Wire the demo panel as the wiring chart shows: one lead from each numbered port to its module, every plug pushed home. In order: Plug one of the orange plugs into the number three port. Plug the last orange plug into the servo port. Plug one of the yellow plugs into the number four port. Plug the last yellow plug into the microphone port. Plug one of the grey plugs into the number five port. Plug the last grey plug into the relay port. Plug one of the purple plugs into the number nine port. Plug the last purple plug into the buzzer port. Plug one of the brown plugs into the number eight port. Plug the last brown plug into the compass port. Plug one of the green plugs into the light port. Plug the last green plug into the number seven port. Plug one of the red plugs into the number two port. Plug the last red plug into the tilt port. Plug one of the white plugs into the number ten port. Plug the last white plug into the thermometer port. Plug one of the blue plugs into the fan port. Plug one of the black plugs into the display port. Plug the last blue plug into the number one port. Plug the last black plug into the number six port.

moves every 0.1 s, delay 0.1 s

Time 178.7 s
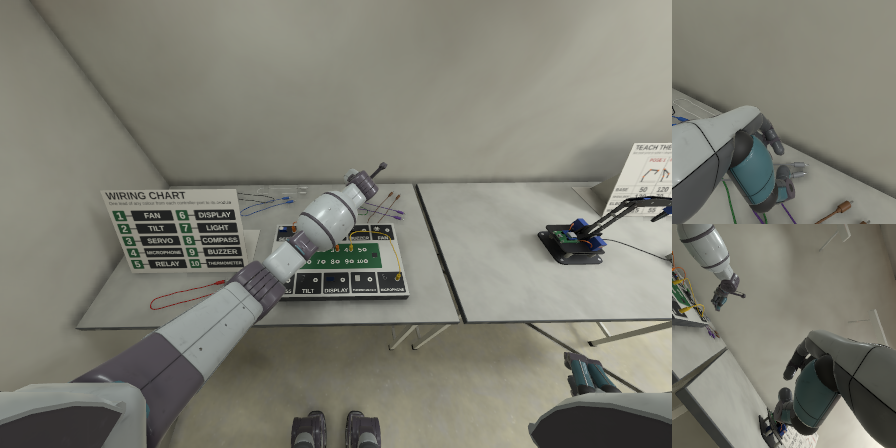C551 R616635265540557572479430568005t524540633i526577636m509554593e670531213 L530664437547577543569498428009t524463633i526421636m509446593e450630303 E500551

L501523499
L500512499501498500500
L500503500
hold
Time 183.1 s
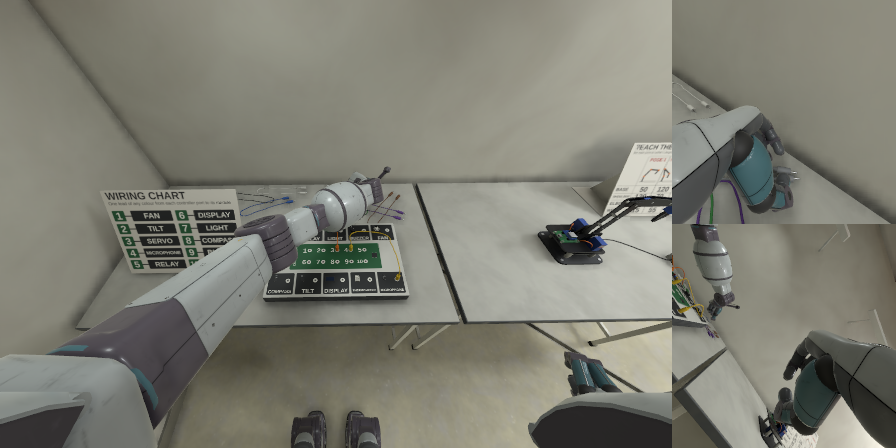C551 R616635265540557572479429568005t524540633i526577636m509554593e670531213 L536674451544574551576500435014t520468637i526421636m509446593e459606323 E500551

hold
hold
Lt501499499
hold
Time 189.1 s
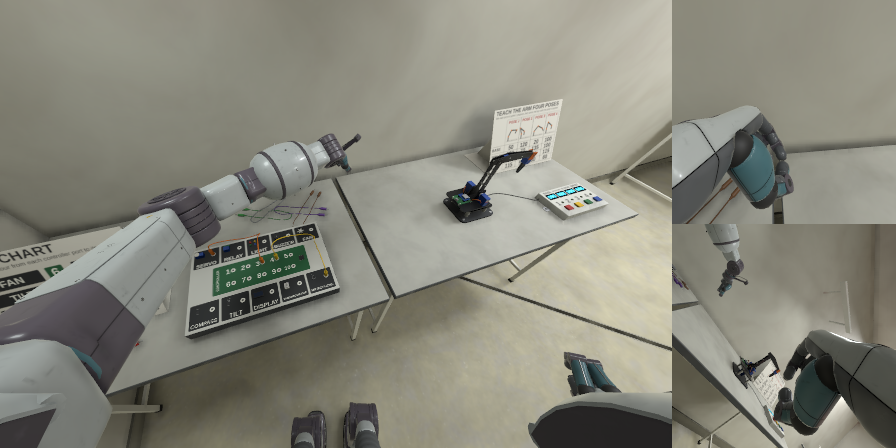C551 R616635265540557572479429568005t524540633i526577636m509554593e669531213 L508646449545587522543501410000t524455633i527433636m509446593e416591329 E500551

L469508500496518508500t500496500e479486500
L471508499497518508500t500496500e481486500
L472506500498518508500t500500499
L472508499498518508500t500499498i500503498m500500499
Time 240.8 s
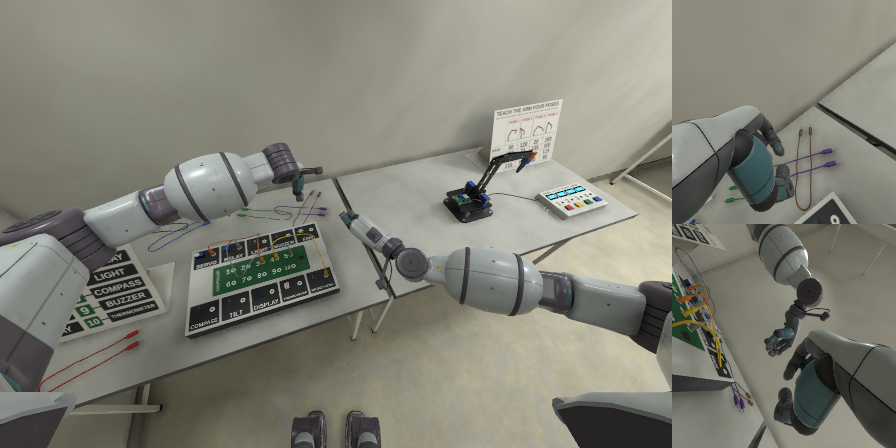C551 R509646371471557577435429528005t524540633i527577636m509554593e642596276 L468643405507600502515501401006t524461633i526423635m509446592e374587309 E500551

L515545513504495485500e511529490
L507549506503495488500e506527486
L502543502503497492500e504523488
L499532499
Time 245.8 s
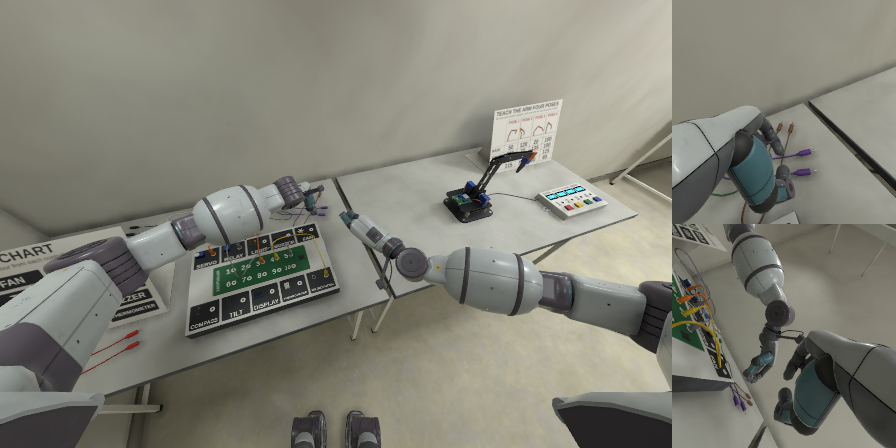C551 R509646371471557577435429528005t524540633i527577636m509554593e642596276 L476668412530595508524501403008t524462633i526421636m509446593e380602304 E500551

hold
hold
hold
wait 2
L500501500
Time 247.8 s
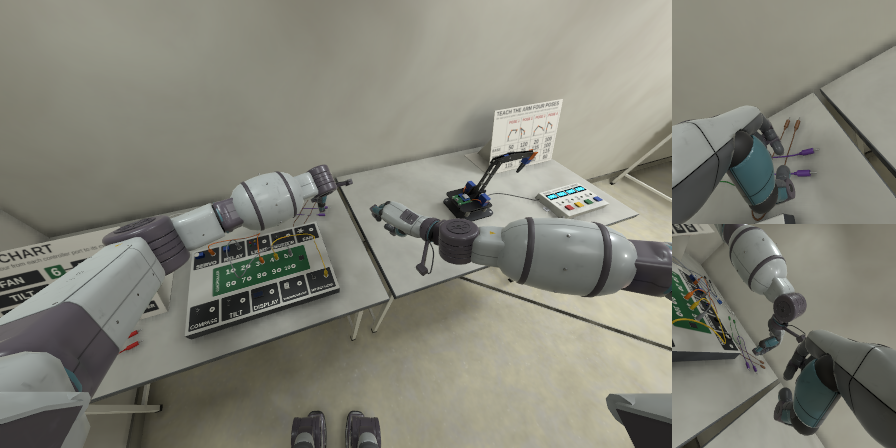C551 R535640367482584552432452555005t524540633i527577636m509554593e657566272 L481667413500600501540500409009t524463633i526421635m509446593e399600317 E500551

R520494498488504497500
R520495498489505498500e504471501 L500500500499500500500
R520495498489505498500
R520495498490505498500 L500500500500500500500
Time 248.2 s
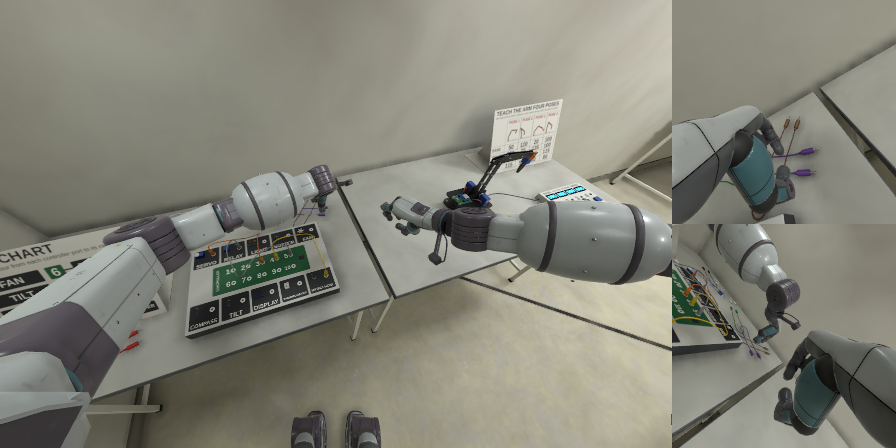C551 R544639365488591539434463566005t524540633i527577636m509554593e659555272 L481667413500600500540500408009t524463633i526421635m509446593e400600317 E500551

R520494498490506498500
R520495497490506498500
R520494498490506498500 L500499500
R521495498491506499500
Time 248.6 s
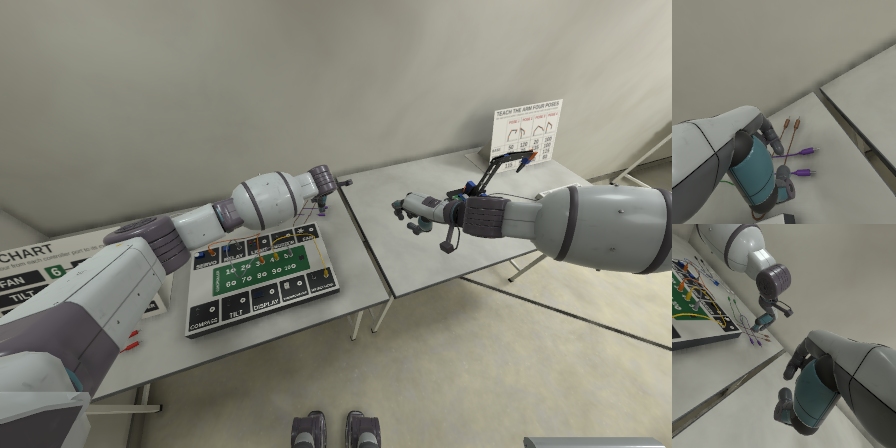C551 R553637364493596527439475575005t524540633i527577636m509554593e661547270 L481667413500600500540500408009t524463633i526421635m509446593e400600317 E500551

R521494498491507499500
R522494497492508499500e503485493
R522494497492507499500e503487492
R523494497493507499500e503491490
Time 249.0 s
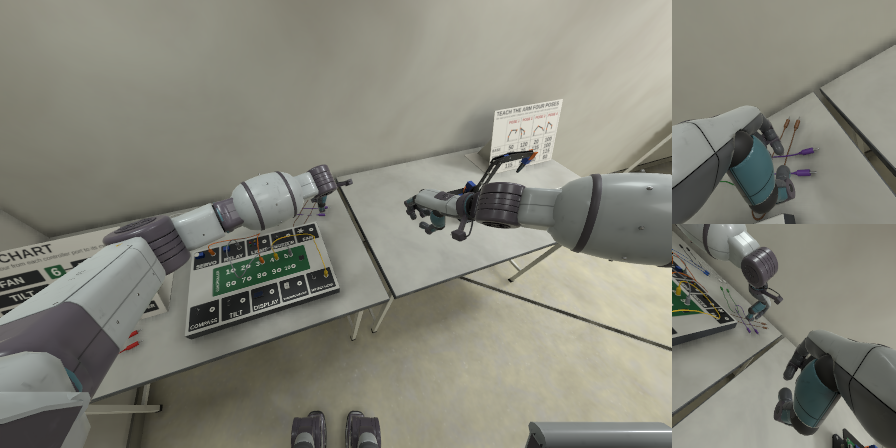C551 R562634362496599516447485584005t524540633i527577636m509554593e662541267 L481667413500600500540500408009t524463633i526421635m509446593e399600317 E500551

R524494497493508499500
R525494496493508499500
R527493496493508499500e506503482
R531492496494508499500
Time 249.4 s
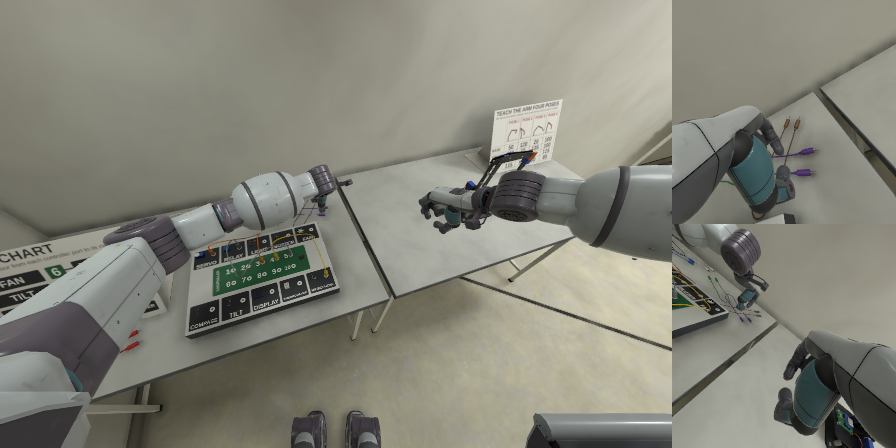C551 R572632361499600507456493590005t524540633i527577636m509554593e664538262 L481667413500600500540500408009t524463633i526421635m509446593e400600317 E500551

R534491495495508499500
R536490496497506499500
R534491495498504500500
R522494497499502500500
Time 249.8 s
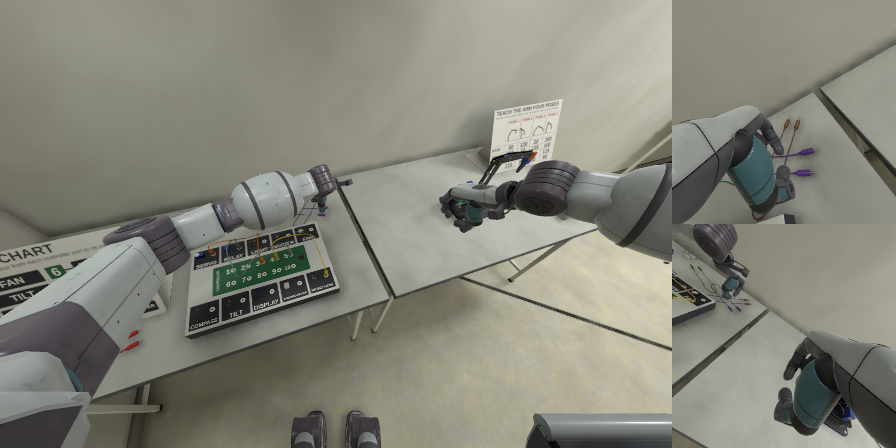C551 R586628359500600501465499594005t524540633i527577636m509554593e667539251 L481667413500600500540500408009t524463633i526421635m509446593e400600317 E500551

hold
R500500501
R499501501
hold
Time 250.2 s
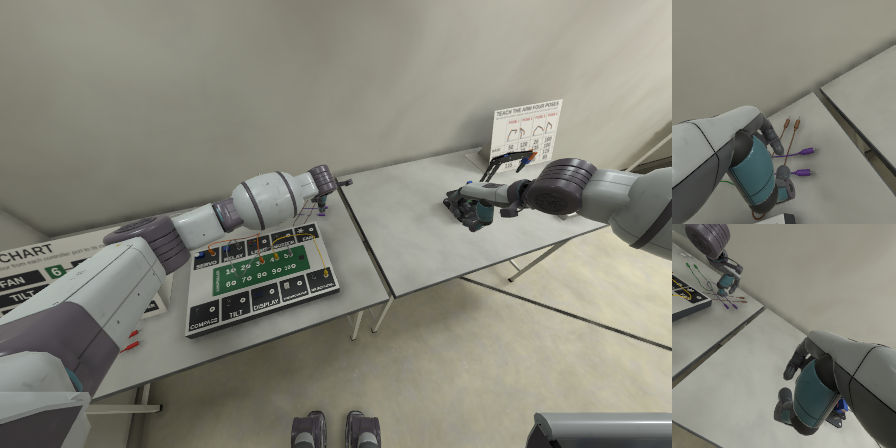C551 R590627358500600500466500594005t524540633i527577636m509554593e668540246 L481667413500600500540500408009t524463633i526421635m509446593e400600317 E500551

hold
hold
L500499500
L500499500
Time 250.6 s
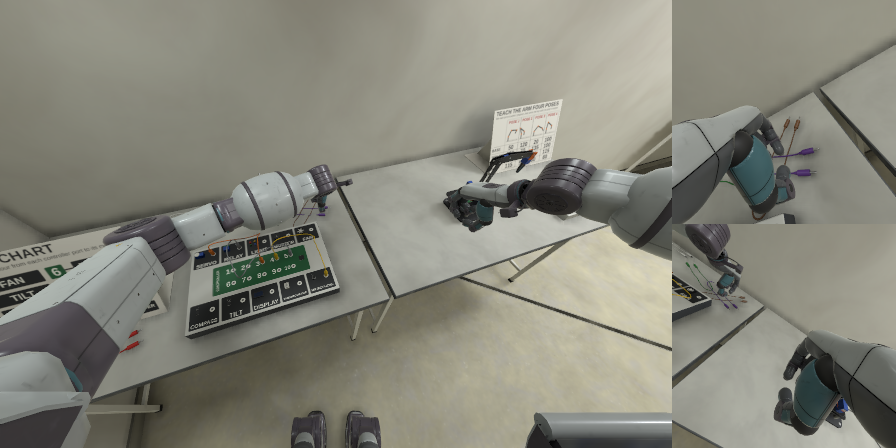C551 R590627358500600500466500594005t524540633i527577636m509554593e668540247 L481667413500600500540500408009t524463633i526421635m509446593e399600317 E500551

hold
hold
hold
L500500500500505500500
L500500500500510500500e491494499
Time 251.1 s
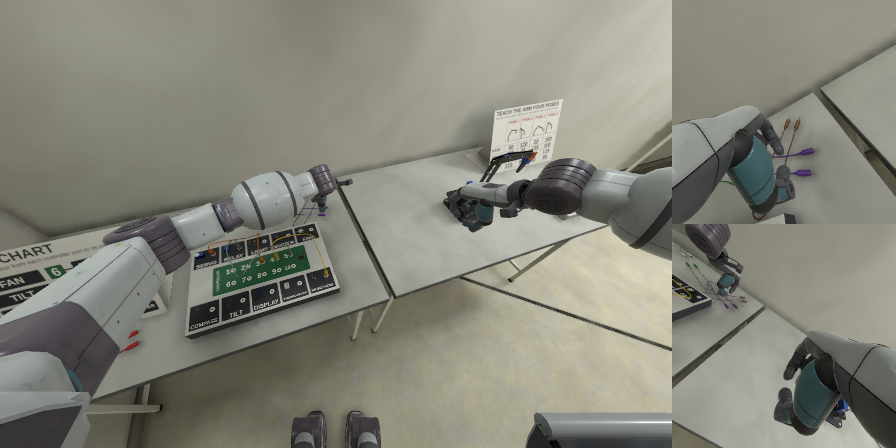C551 R590627358500600500466500594005t524540633i527577636m509554593e668540247 L481667413500600500540500408009t524463633i526421635m509446593e399600317 E500551

L499500501500512500500
L500500501500511500500
L499501500500507500500
hold
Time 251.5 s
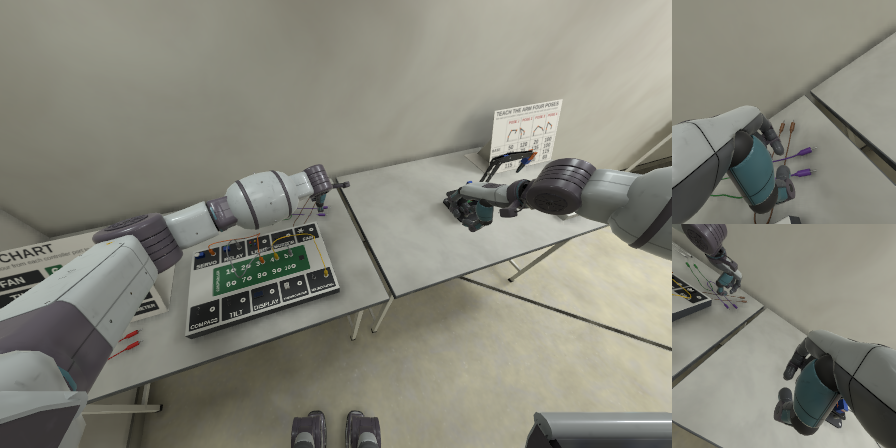C551 R590627358500600500466500594005t524540633i527577636m509554593e668540247 L481667413500600500526500404009t524463633i526421635m509446593e396598317 E500551

L500500500500501499500
hold
hold
hold
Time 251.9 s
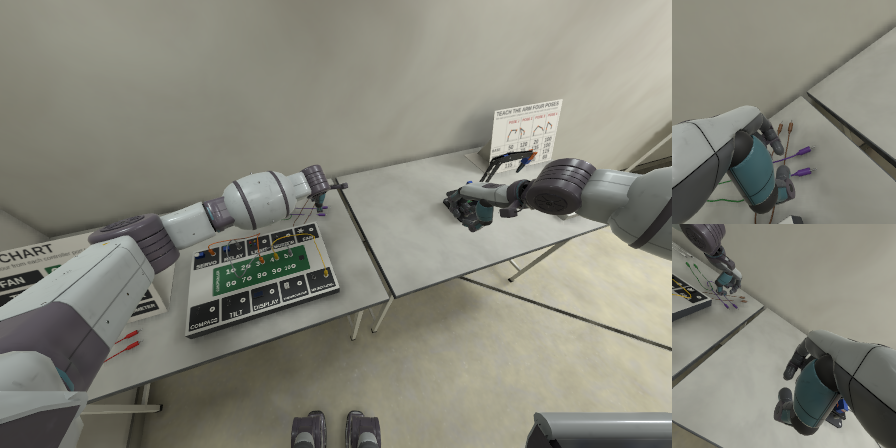C551 R590627358500600500466500594005t524540633i527577636m509554593e668540247 L480667413500600500523500403009t524463633i526421635m509446593e395598316 E500551

hold
L502518501t500503500i499497500
L503535501t500504500i499496500e511512498
L503542500e512514498
L501532502
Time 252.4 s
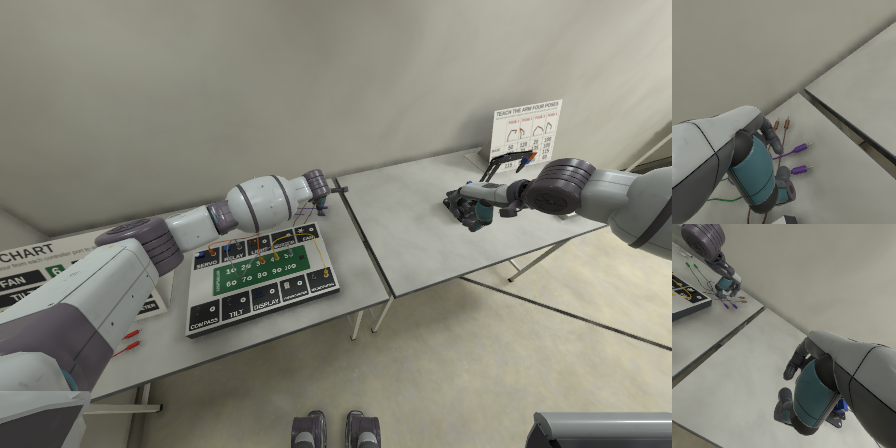C551 R590628358500600500466500594005t524540633i527577636m509554593e668540247 L481674413500600499523499403013t524465633i526418635m509446593e397601316 E500551

L501524500
L500518499
L499509501
L500506500
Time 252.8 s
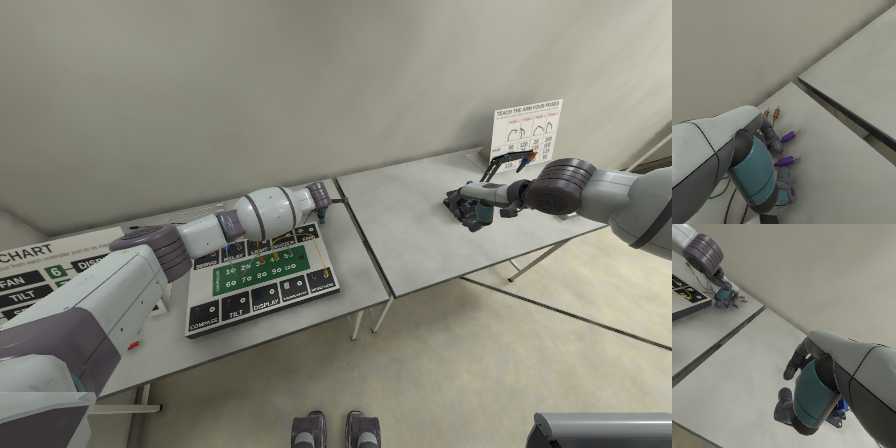C551 R590627358500600500466500594005t524540633i527577636m509554593e668540247 L482684414500600500524500403015t524467633i526417635m509446593e400605315 E500551

hold
L500505499i500499502
Lt500500501
Li499498502
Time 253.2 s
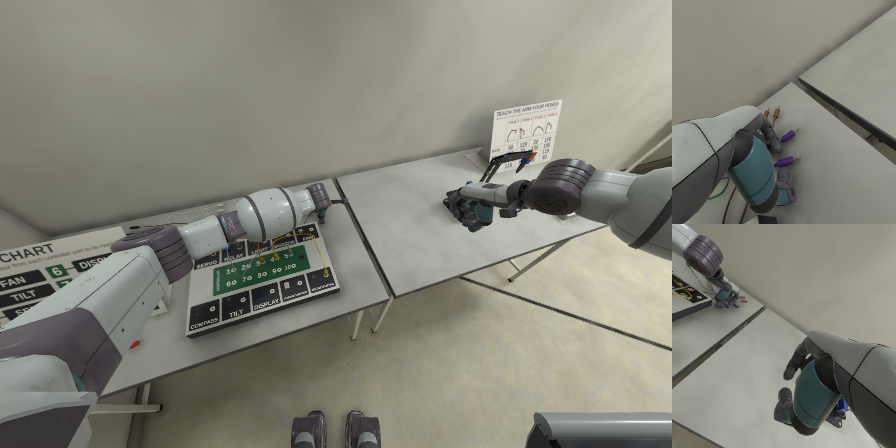C551 R590628358500600500466500594005t524540633i527577636m509554593e668540247 L482685414501600501524501403014t524467633i526418634m509446593e400605315 E500551

hold
Li499498503
hold
L500505499499500501500i499497503
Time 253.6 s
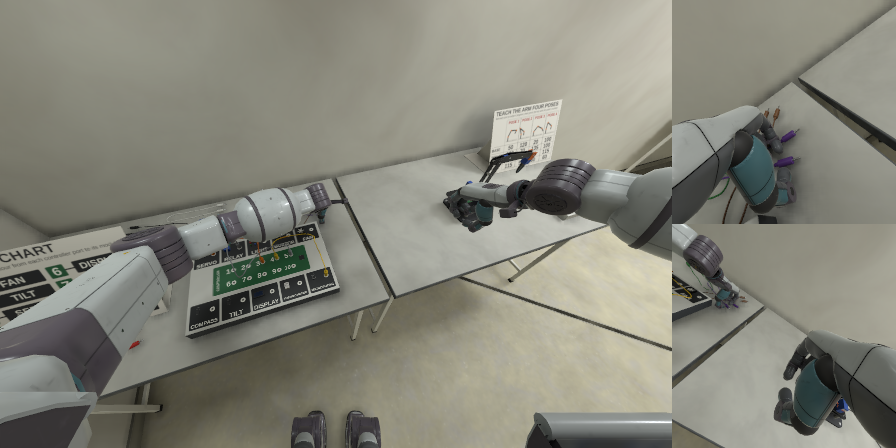C551 R590628358500600500466500594005t524540633i527577636m509554593e668540247 L482685414501600501524501403014t524466633i526418634m509446593e400605315 E500551

L501506498
L502506498
hold
hold
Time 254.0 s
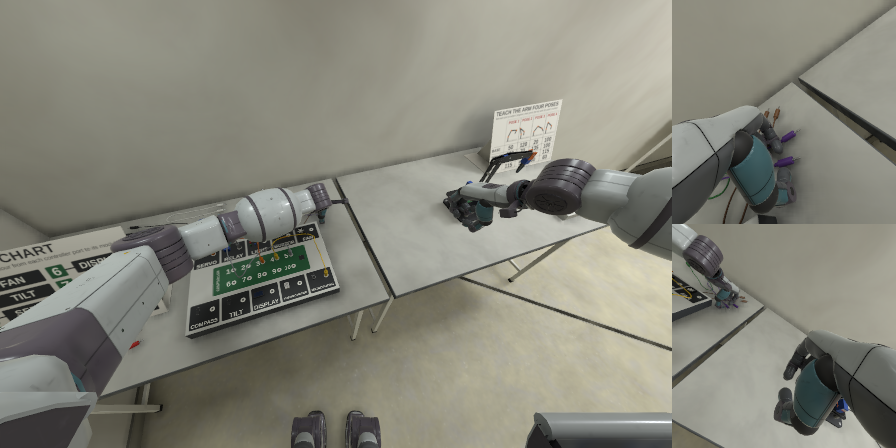C551 R590627358500600500466500594005t524540633i527577636m509554593e668540247 L482685414500600501524501403014t524466633i526418635m509446593e401605315 E500551

Li499497503
hold
Lt501500500
hold
hold
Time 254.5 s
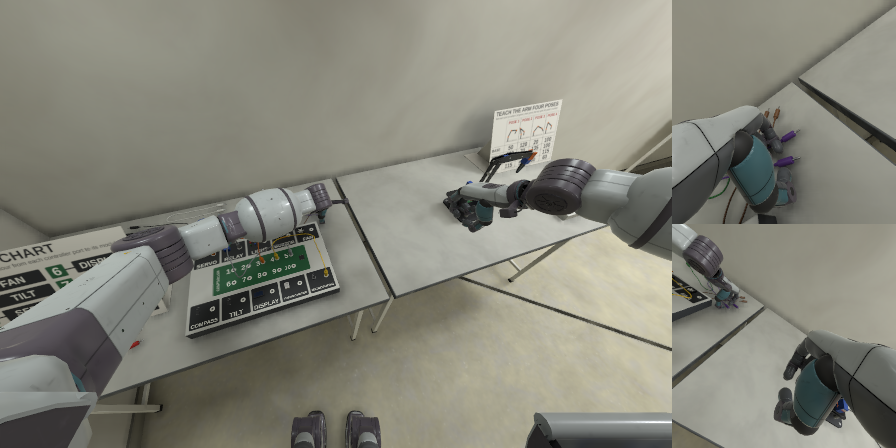C551 R590627358500600500466500594005t524540633i527577636m509554593e668540247 L482684414500600501524501403015t524467634i526417635m509446593e401605315 E500551

L502505499
L502504499t499500500
L501503499i499497503
hold
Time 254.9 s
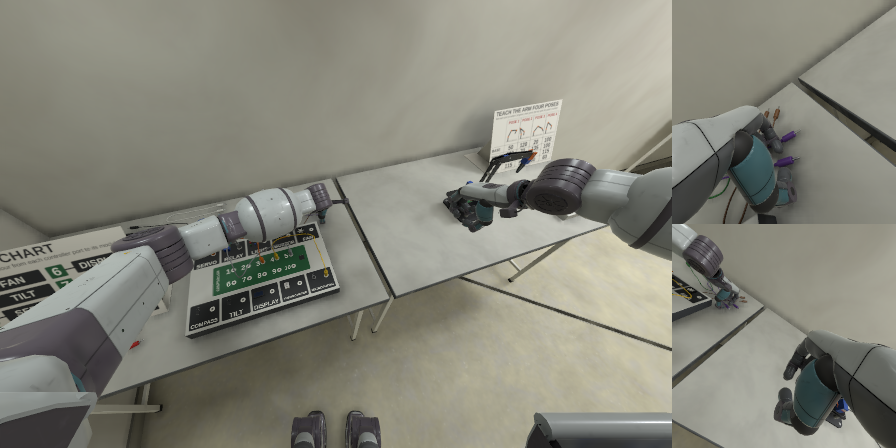C551 R590627358500600500466500594005t524540633i527577636m509554593e668540247 L482684414500600501524501403015t524467633i525417636m509446593e401605315 E500551

hold
Li500499502
Lt500496500i500504500
Lt500495500i501506500
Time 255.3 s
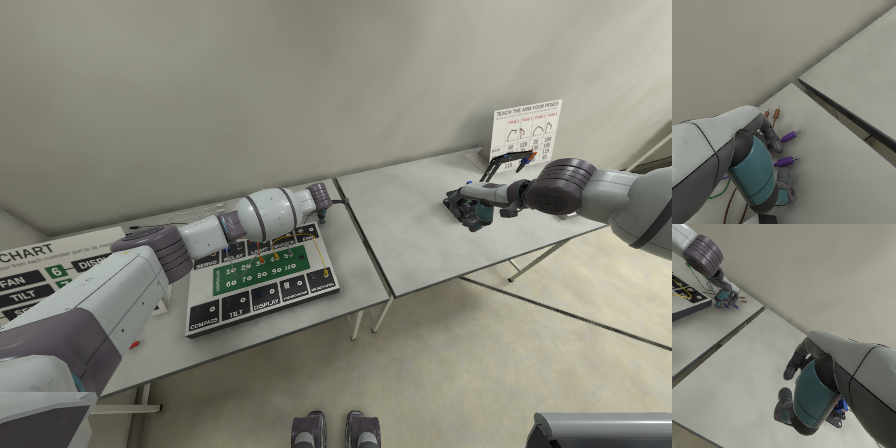C551 R590627358500600500466500594005t524540633i527577636m509554593e668540247 L482684414500600501524501403015t524467633i525417636m509446593e401605315 E500551

Li501506499
L501504499i501506500
Li500505500
Lt500499500i500505501
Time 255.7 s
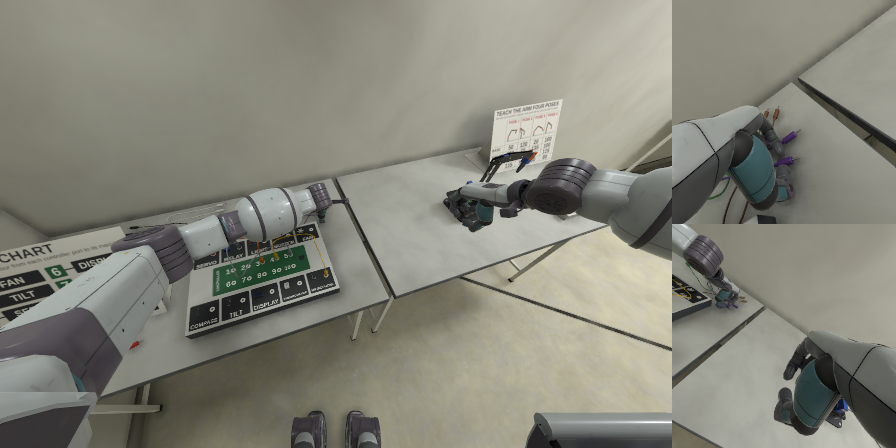C551 R590627358500600500466500594005t524540633i527577636m509554593e668540247 L482684414500600501524501403006t524462634i527424635m509446593e401605315 E500551

Lt500498500i500504501
Lt500496500i500504501
Lt500495499i500505500
Lt500495499i500505500
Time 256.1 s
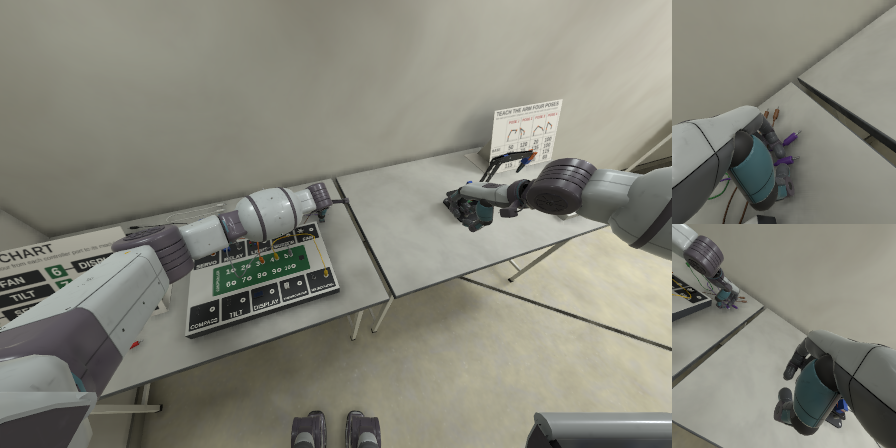C551 R590627358500600500466500594005t524540633i527577636m509554593e668540247 L482684414500600501524501403001t524459634i527430635m509446593e401605315 E500551

Lt500498499i500502499
Lt501493497i501506497m500500497
Lt502489495i502510495m500501496
Li502510495m500501496
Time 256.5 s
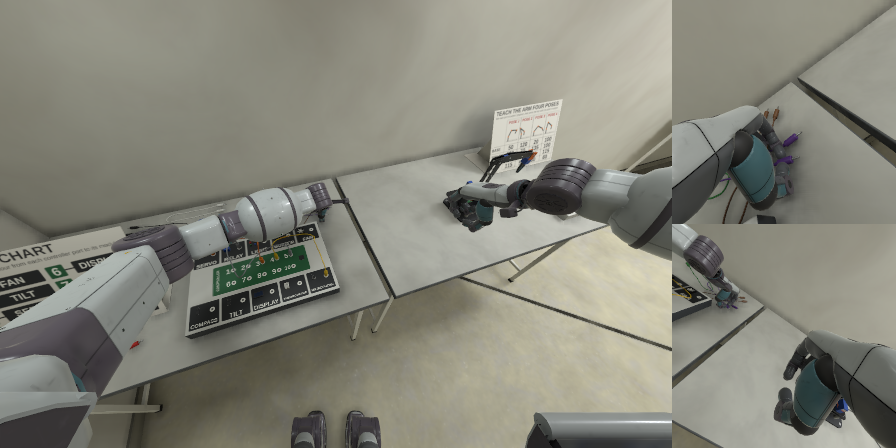C551 R590627358500600500466500594005t524540633i527577636m509554593e668540247 L482684414500600500524500403000t524457633i527431635m509446591e401605315 E500551

Lm500500496
Lm500500496
Lm500500496
Lm500500496
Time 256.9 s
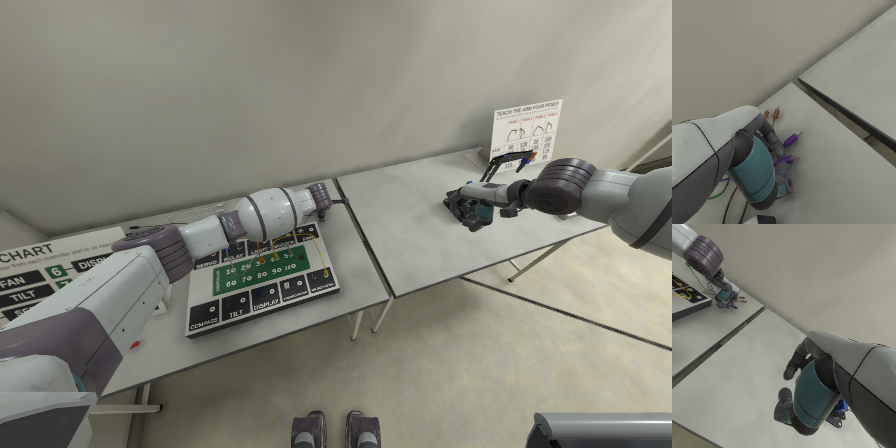C551 R590627358500600500466500594005t524540633i527577636m509554593e668540247 L482684414500600501524501403000t524457633i528431635m509446586e401605315 E500551

hold
L500500499i502510495m500500496
L500496499
L500489499
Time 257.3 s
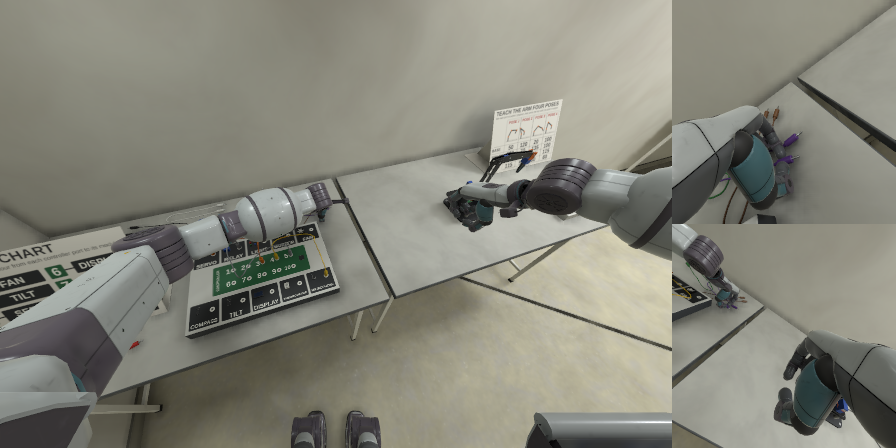C551 R590627358500600500466500594005t524540633i527577636m509554593e668540247 L482684414500600500524500403000t524457633i528431635m509446581e401605315 E500551

L500483500t501489495m500499498
L500479500e494489504
L500478500
L500481500
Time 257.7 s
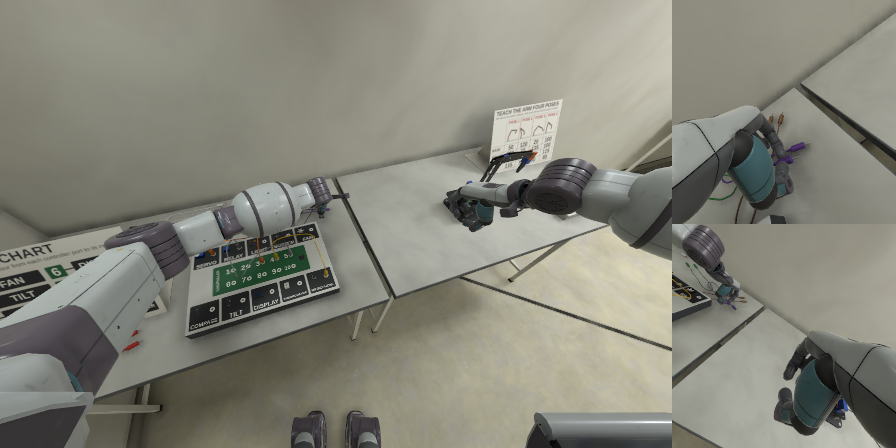C551 R590627358500600500466500594005t524540633i527577636m509554593e668540247 L482677414500600501524501403000t524457633i528431635m509445579e399603315 E500551

L501490499
L501496500
hold
hold
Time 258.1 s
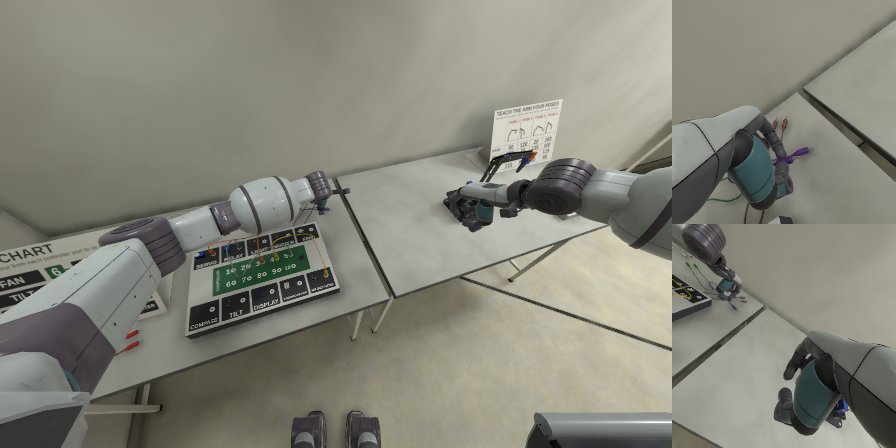C551 R590627358500600500466500594005t524540633i527577636m509554593e668540247 L482673414500600500524500403000t524457633i528431635m509445579e398600316 E500551

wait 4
L499501500
hold
hold
hold
L494490500
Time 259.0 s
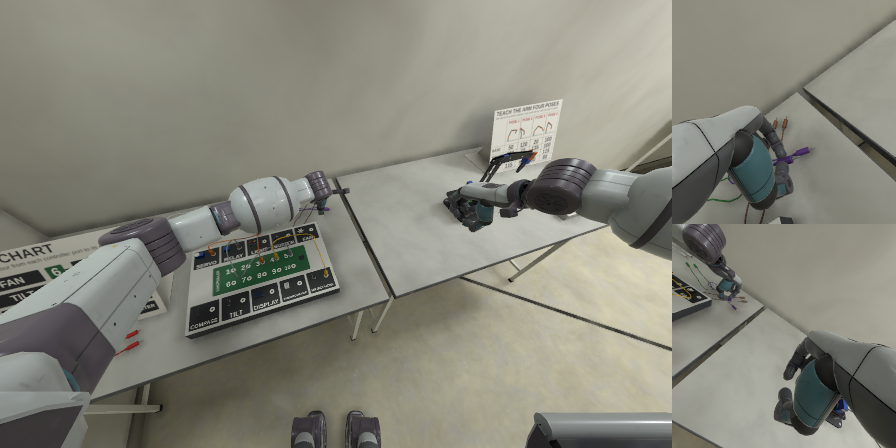C551 R590627358500600500466500594005t524540633i527577636m509554593e668540247 L482673414500600500524500403000t524457633i528431635m509445579e398600316 E500551

L486478499
L479466500e477482498
L476463499e475480498
L476460499500501501500e476479498
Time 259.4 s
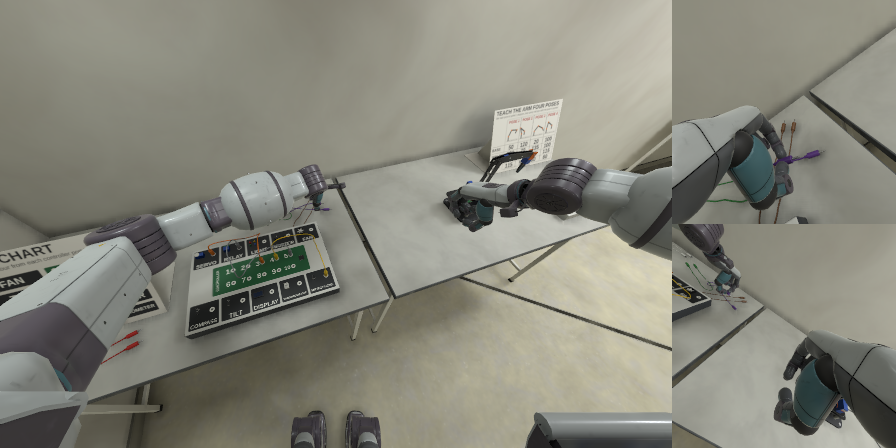C551 R590627358500600500466500594005t524540633i527577636m509554593e668540246 L477665413500600501524501403000t524457633i528431635m509445579e392597315 E500551

L478459499499502502500e478479498
L481457500499504504500e482476501
L482456500498506507500e486473504
L485455500499508510500e490472507
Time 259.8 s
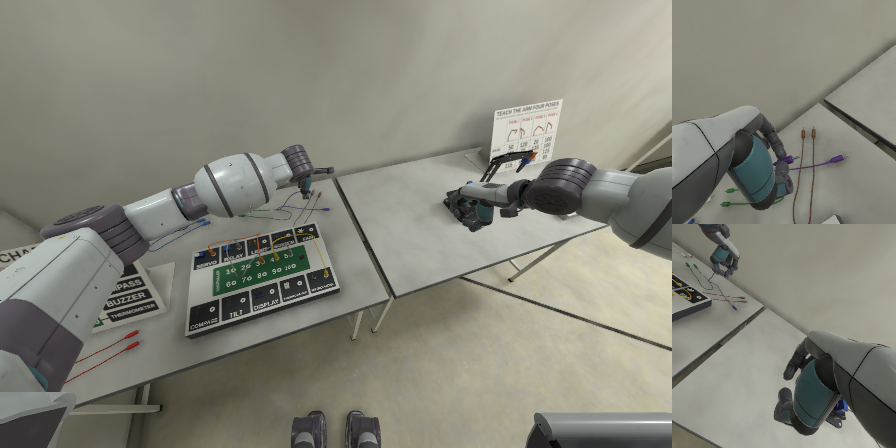C551 R590627358500600500466500594005t524540633i527577636m509554593e668540246 L468648413497600501521501402000t524456633i528431635m509445579e383588315 E500551

L489454500499509512500e493471508
L492455500499510513500e497472509
L494455501500510513500e499472509
L496457501501510514500e500473509
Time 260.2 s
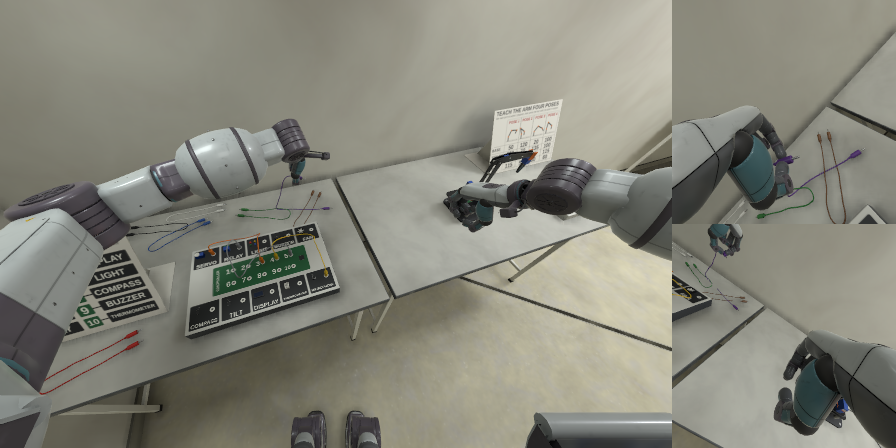C551 R590627358500600500466500594005t524540633i527577636m509554593e668540247 L462630413482598502508503400000t524456633i528431635m509445579e380577318 E500551

L498460500501510514500e501474509
L499460500502510514500e501475509
L500459500503509513500e501475508
L500461500503509514500e501476506
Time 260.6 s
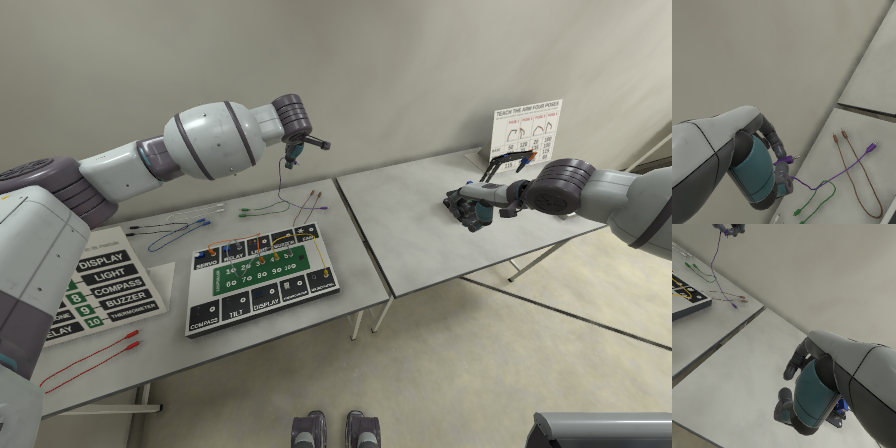C551 R590627358500600500466500594005t524540633i527577636m509554593e668540247 L460612414464593508493506400000t524456633i528431635m509445579e379566321 E500551

L500460500504510514500e501476505
L500460500505509514500e500476504
L500461499505509513500e499477504
L501458500505509513500e499475503
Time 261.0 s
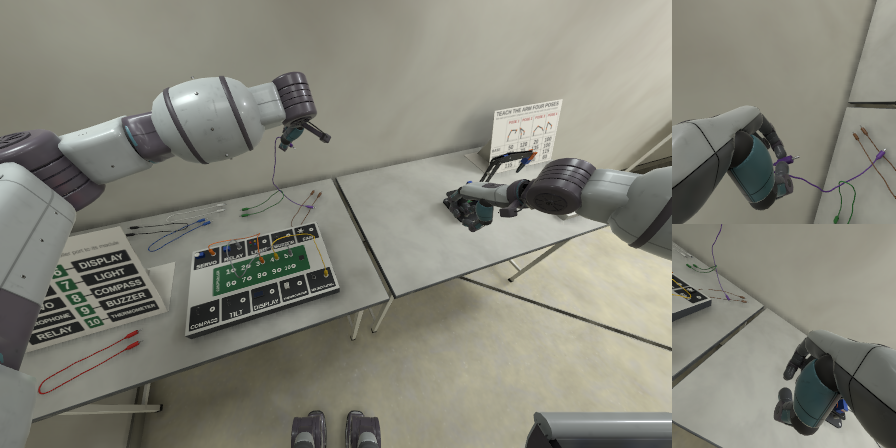C551 R590628358500600500466500594005t524540633i527577636m509554593e668540247 L459596414448583520478509403000t524456633i528431635m509445579e379556323 E500551

L501455500506509513500e499474502
L501454500507508513500e499474501
L501455499506508512500e499476500
L501458499505506510500e498478499
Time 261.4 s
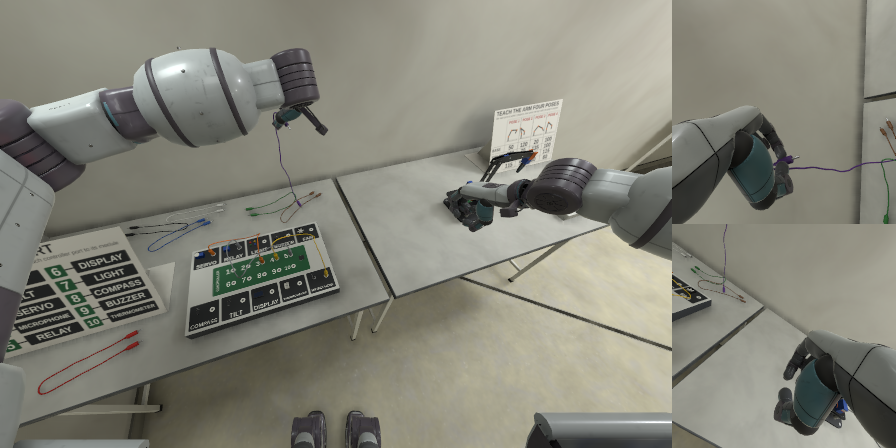C551 R590627358500600500466500594005t524540633i527577636m509554593e668540247 L459577414437570534464513408000t524456633i528431635m509445579e379546324 E500551

L501463500505505508500e499481499
L501474500503503505500e499487500
L500481500502502503500e499490500
L500488500501501502500
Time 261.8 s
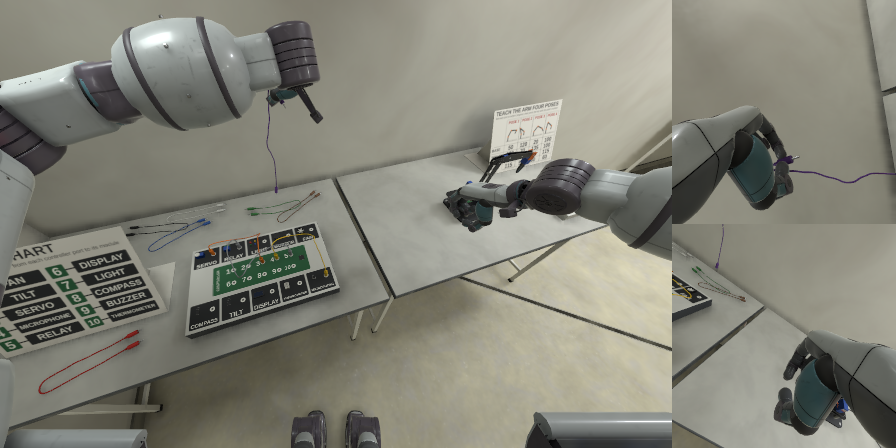C551 R590628358500600500466500594005t524540633i527577636m509554593e668540247 L459562415433560543455514412000t524456633i528431635m509445579e378538324 E500551

L500494500
L500498500
hold
hold
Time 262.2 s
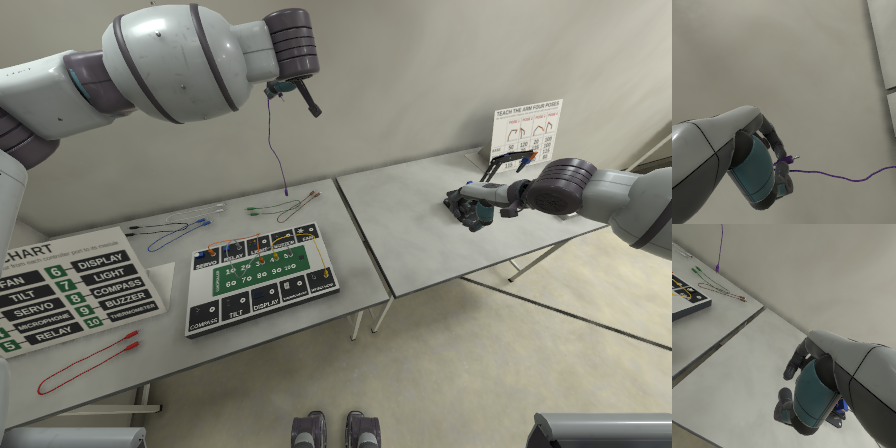C551 R590627358500600500466500594005t524540633i527577636m509554593e668540246 L459558414432558544454514412000t524456633i528431635m509445579e378536323 E500551

hold
hold
hold
hold
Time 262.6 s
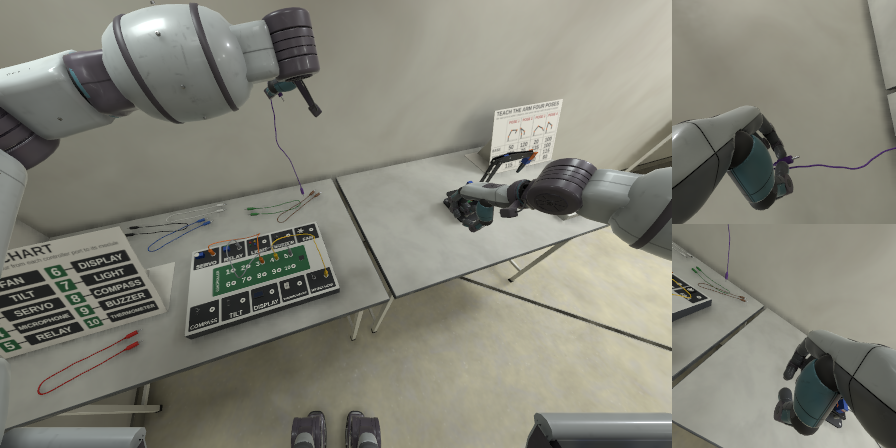C551 R590627358500600500466500594005t524540633i527577636m509554593e668540246 L459558414432558544454514412000t524456633i528431635m509445579e378536323 E500551

hold
hold
hold
hold
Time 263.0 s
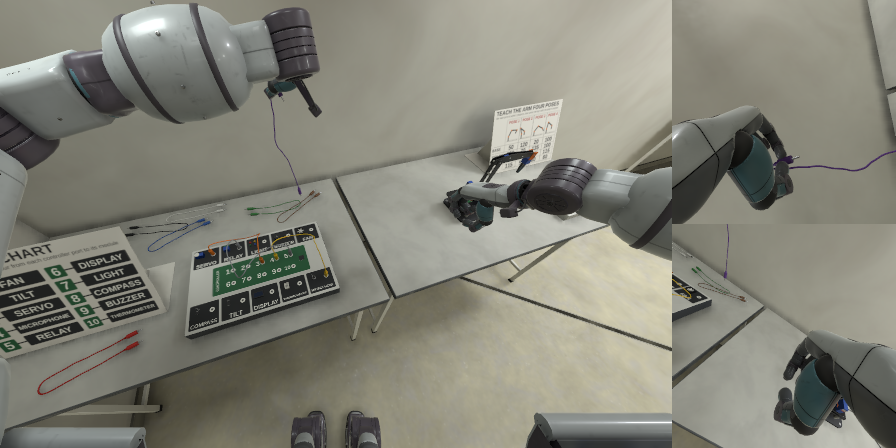C551 R590627358500600500466500594005t524540633i527577636m509554593e668540246 L459558414432558544454514412000t524456633i528431635m509445579e378536323 E500551

hold
hold
hold
hold
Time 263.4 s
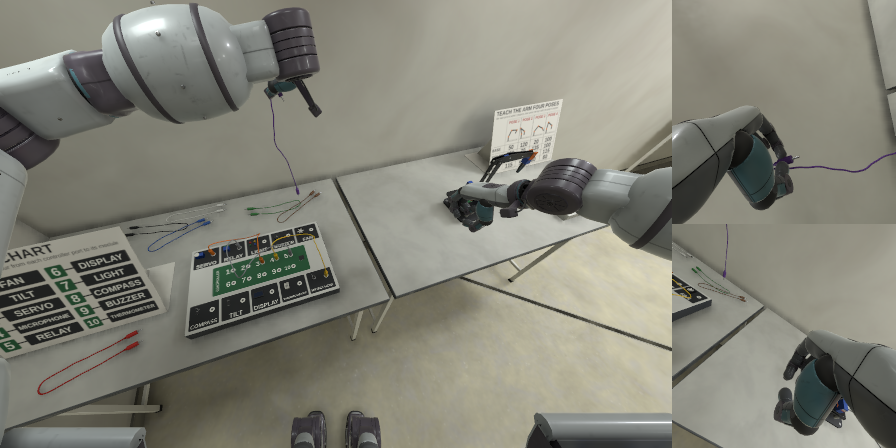C551 R590627358500600500466500594005t524540633i527577636m509554593e668540246 L459558414432558544454514412000t524456633i528431635m509445579e378536323 E500551

hold
hold
hold
hold
